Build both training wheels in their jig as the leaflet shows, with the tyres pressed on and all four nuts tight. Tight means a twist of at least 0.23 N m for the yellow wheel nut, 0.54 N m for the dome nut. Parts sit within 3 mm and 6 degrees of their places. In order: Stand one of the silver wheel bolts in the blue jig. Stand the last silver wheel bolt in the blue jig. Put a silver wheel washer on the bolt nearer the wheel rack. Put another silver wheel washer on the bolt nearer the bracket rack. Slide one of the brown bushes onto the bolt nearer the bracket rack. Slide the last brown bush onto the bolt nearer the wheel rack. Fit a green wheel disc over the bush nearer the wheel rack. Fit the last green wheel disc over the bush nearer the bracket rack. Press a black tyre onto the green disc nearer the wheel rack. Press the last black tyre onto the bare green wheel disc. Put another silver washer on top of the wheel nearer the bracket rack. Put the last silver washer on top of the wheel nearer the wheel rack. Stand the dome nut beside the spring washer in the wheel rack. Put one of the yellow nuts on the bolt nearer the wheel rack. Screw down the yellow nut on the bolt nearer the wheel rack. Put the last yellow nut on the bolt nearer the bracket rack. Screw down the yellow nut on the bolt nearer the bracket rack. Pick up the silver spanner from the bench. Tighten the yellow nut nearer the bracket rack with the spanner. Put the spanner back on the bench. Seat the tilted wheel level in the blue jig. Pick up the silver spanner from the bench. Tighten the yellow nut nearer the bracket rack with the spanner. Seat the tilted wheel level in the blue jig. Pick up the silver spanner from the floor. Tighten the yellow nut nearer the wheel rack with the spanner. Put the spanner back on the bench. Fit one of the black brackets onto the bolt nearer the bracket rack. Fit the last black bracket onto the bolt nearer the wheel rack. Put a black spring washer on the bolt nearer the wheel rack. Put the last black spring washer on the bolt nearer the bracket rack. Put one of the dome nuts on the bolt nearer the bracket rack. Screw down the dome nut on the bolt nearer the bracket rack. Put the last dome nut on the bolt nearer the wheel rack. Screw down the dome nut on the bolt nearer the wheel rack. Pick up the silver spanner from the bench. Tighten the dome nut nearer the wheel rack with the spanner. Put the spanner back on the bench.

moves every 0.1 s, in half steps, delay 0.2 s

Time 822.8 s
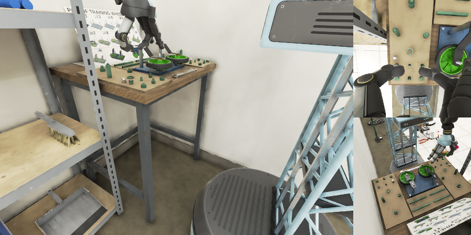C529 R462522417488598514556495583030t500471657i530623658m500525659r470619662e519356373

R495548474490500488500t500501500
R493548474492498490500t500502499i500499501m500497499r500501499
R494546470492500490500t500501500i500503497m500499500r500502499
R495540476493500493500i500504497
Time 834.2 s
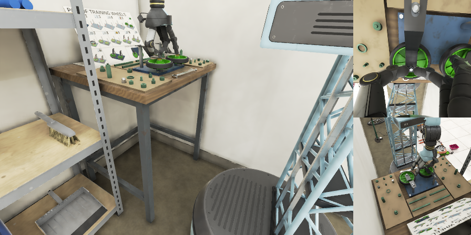C529 R483529456503600504554495584010t500480658i530600673m500514659r470601673e519363403

R502500500i500516490r500515491
Rt500497500i500519488r500516489
Ri500514490m500503501r500514490
Ri500510492r500510492
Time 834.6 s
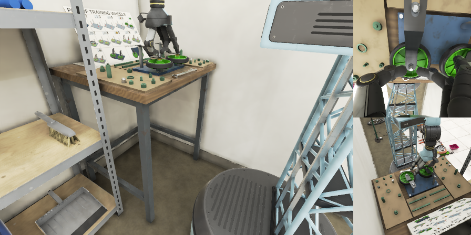C529 R483529456503600504554495584024t500475658i530613666m500522659r470613666e519362403

Ri500506495r500507494
Rr500503497
Rr500505496
Rr500503497
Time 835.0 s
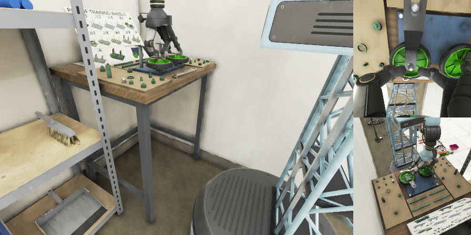C529 R483529456503600504554495584025t500474658i530624657m500523660r470620661e519362403

Rr500504496
hold
Rt500501499
hold
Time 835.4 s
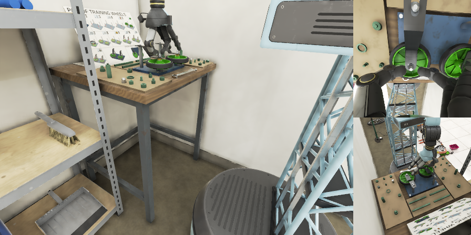C529 R483529456503600504554495584025t500474658i530624657m500523660r470624657e519362403

R498494500
R500482500
R500472500
R502470500
R513464507
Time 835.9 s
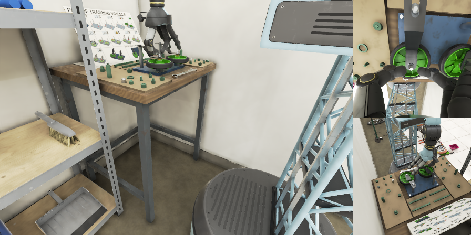C529 R483527456503600504554495584025t500475658i530624657m500523660r470625657e521361402

R535450517
R551450531498492500500
R549470540498478498500
R540492545497466493500
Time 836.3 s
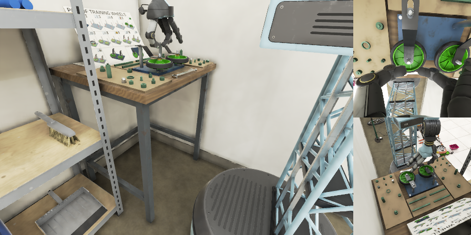C529 R487518458503600504554495584025t500475658i530624657m500523660r470625657e528355401

R534498544497462493500
R536498542497460493500
R538498544499462494500
R538498544499462494500
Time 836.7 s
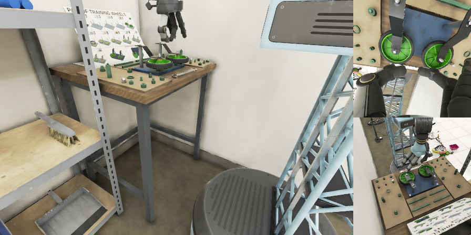C529 R496516467505600504533495594025t500475658i530624657m500523660r470625657e533355407

R536498544501462494500
R538496544501462494500
R536496542501462494500
R536496542501462494500
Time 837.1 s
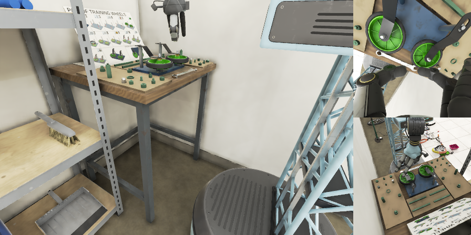C529 R504515476508600505506494600025t500475658i530624657m500523660r470625657e536356412

R538498542501462494500
R538498542501462494500
R536498542501462494500
R536498546503462495500
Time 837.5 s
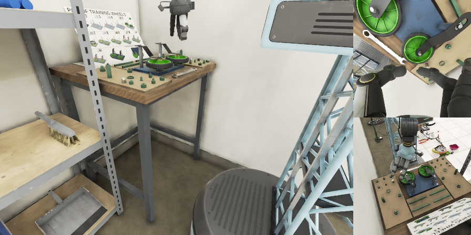C529 R511515485510599508478494597025t500475658i530624657m500523660r470625657e540356417

R535504550503464495500
R534508554503464495500
R534510556503464495500
R536508556505464495500
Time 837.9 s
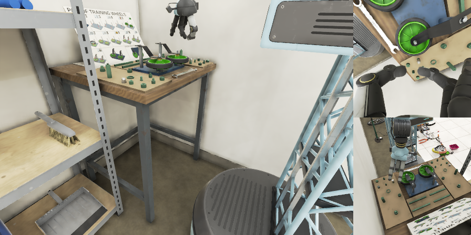C529 R518515495511599512453494588025t500475658i530624657m500523660r470625657e544357422

R536508556505464495500
R534508556505462497500
R534508556505462497500
R536508556507464495500
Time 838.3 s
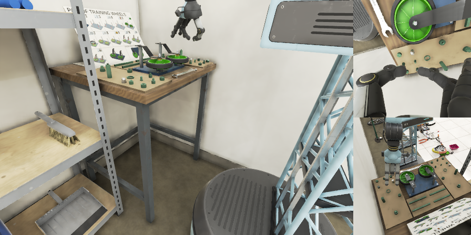C529 R525517507511598518431495572025t500475658i530624657m500523660r470625657e548359429

R536510554507464495500
R534520552505472497500
R532536551
R527552548502496500500
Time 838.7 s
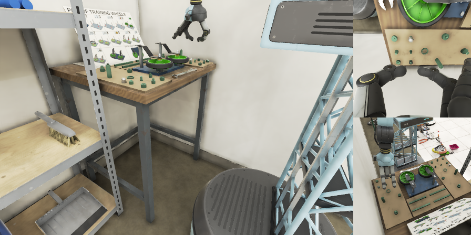C529 R532519518509597524415495552025t500475658i530624657m500523660r470625657e553361436

R525558548
R523550539
R516542524
R506536509
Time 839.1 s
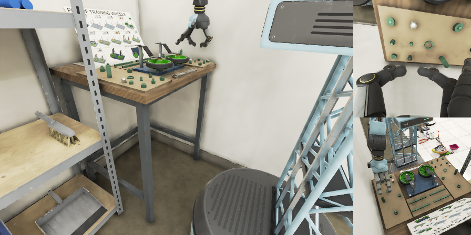C529 R537529528508597525413495549025t500475658i530624657m500523660r470625657e554370447

R503534505
R504526503
R502512502
hold
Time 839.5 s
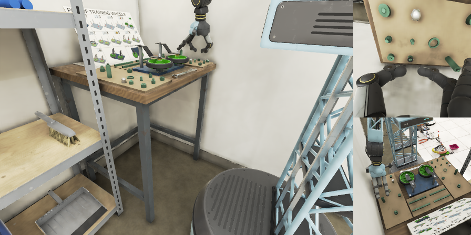C529 R539537531508597525413494549025t500475658i530624657m500523660r470625657e552374451

R498500498
hold
R498500500
hold
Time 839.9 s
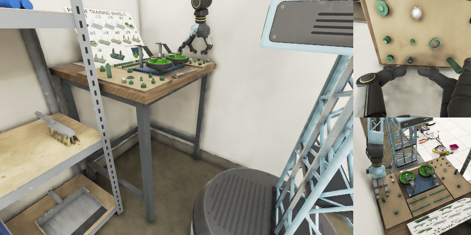C529 R539537531508597525413494549025t500475658i530624657m500523660r470625657e552374451

hold
hold
R504512501m500499500
R505522503498500498500t500502499i500498502m500496498r500497503
R504524503t500501500i500500499m500499500r500500501
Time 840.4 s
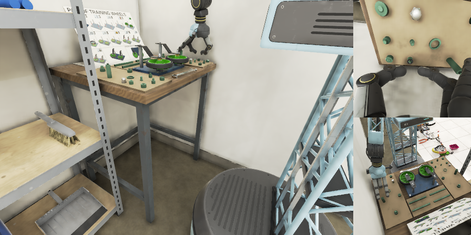C529 R539538531508596525413494549025t500475658i530624657m500523660r470625657e551375452

R500518502i500500499m500499500
R500514498t500502499i500498502m500497499r500496503
R500514500t500499500i500503497m500500501r500500499
Rt500502500i500503497m500497499r500500499
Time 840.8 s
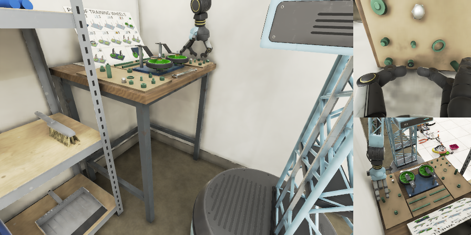C529 R539542531509597524413495549021t500476657i530620661m500521660r470623659e550378454

R500502500t500501501i500505496m500501501r500503497
Rr500503497
Rr500503497
hold
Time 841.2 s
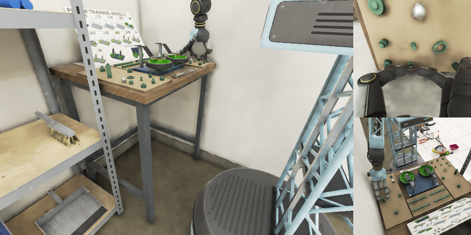C529 R539543531509597524413495549019t500477658i530622660m500520660r470617663e549379454

hold
R500504500
R500508500
R500510500
R500508500
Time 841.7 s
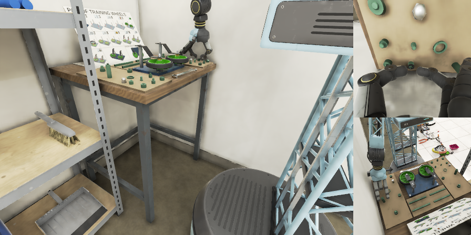C529 R539544531509597524413495549020t500477658i530623658m500520660r470616665e549379455

hold
hold
hold
hold
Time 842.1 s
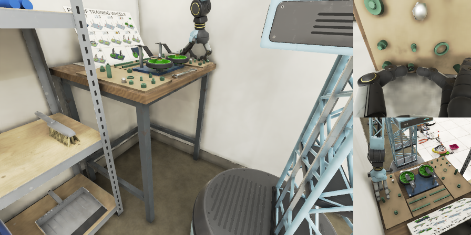C529 R539545531509597524413495549020t500477658i530623658m500520660r470616665e549380455

hold
Rt500504500m500497500r500509492
Rt500505500m500495500
Rt500505500
Rt500504500m500495500
Rt500499500m500495500
Rm500495500
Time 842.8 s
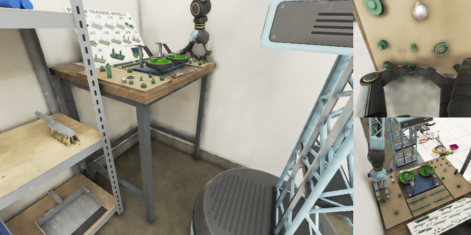C529 R539545531509597524413495549011t500481658i530623658m500515660r470620661e549380455

Rt500501499i500501499m500498499r500504496
Rt500504498i500498502m500497497r500501499
Ri500494505r500497502
Rt500505498i500492506m500495497r500495504
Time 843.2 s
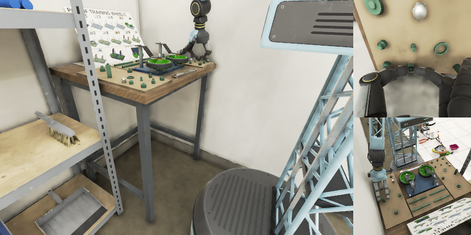C529 R539545531509597524413495549010t500480658i530622659m500514660r470619662e549380455

Ri500492506m500495498r500496503
Ri500496503r500498501
Ri500499500
hold
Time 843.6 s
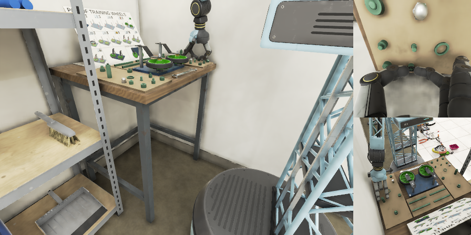C529 R539545531509597524413495549010t500481658i530610669m500514660r470610669e549380455

R498496500t500504498r500503498
R498494500
R500490500
R502490500
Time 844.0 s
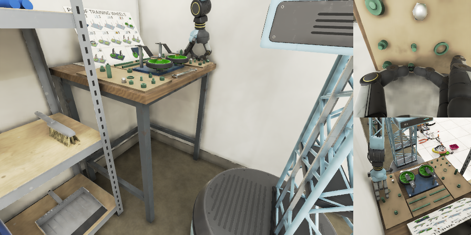C529 R539544531508597525413495549009t500482658i530606672m500514660r470607671e549379455

R502488500
R500490500
R500486500
R500482498
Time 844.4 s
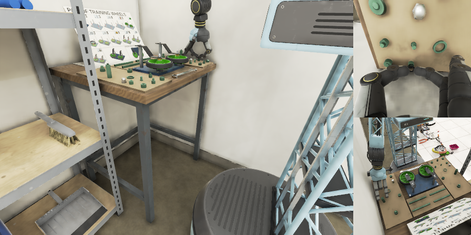C529 R539542531509597525413495549009t500482658i530605672m500514660r470609670e550378454

R500478498
R500478500
R500478500
R500480500
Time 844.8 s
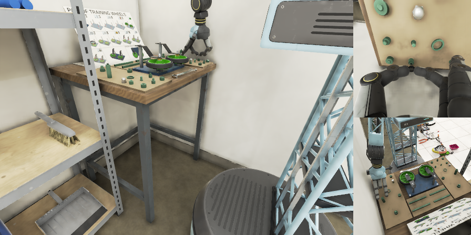C529 R539538531508597525413495549009t500482658i530605672m500514660r470609670e551375452

hold
hold
R498500500
hold
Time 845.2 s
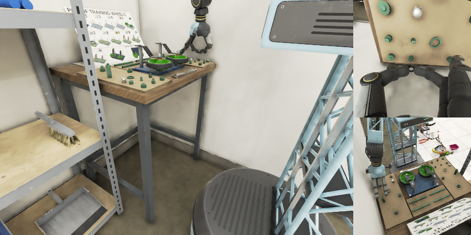C529 R539536531509597524413495549009t500482658i530605672m500514660r470609670e552374451

hold
hold
R494462491e518474479
R488430479500502502500
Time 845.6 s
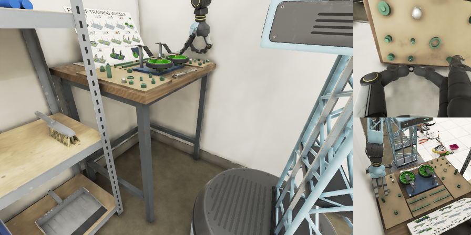C529 R539536531509597524413495549009t500482658i530605672m500514660r470609670e552374451

R480432469498512502500
R473464462495522503500
R467484463493528503500
R471484462493530505500
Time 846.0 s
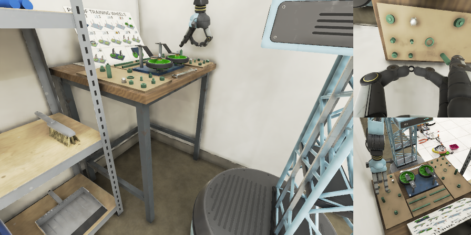C529 R535525525509597523417495555009t500482658i530605672m500514660r470609670e554366443

R471482462493530505500
R471484463493530505500
R467490463493532505500
R467494463494532507500
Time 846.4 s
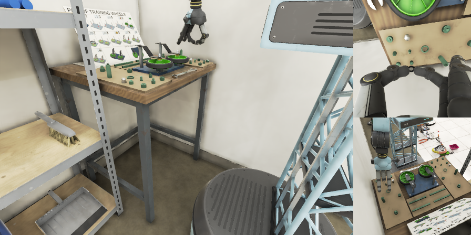C529 R529522517510598517430495572009t500482658i530605672m500514660r470609670e551364438

R466498465494532507500
R470500465494532507500t500503499m500494497
R470500465494532509500
R470500465496532509500
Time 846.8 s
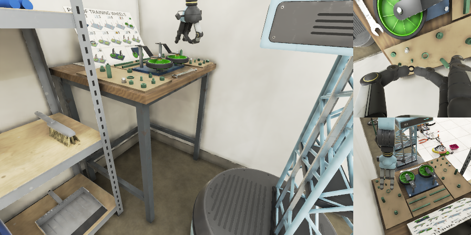C529 R523521510508599511449495586009t500482658i530605672m500514660r470609670e548363435

R470498465496532509500
R468498465496532507500
R470498465496532509500
R470500465496530509500
